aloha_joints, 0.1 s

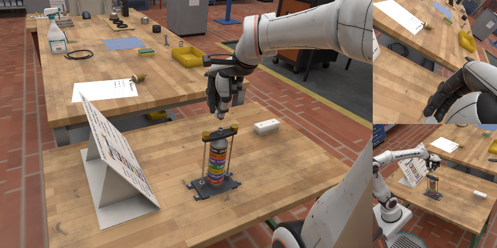R joints 10 -16 124 -5 40 -18, 535 -52 312, 1 0 -100, 99 -10 1, 15, tips 21 46 177, 33 81 178, 9 84 178, -14 61 80, -31 60 72. Torso joints 505. Base. Camera -100 295 725, 78 -30 -55, -34 -94 3
[0.177, -0.272, 2.169, -0.090, 0.691, -0.307, 0.11, 0.021, 0.046, 0.177, 0.033, 0.081, 0.178, 0.009, 0.084, 0.178, -0.014, 0.061, 0.080, -0.031, 0.060, 0.072, 0.505, 0.000, 0.000, 0.000]

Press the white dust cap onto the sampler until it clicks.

[0.204, -0.278, 2.208, -0.048, 0.662, -0.365, 0.01, 0.021, 0.057, 0.174, 0.033, 0.076, 0.177, 0.009, 0.077, 0.175, -0.014, 0.061, 0.079, -0.030, 0.060, 0.072, 0.505, 0.000, 0.000, 0.000]
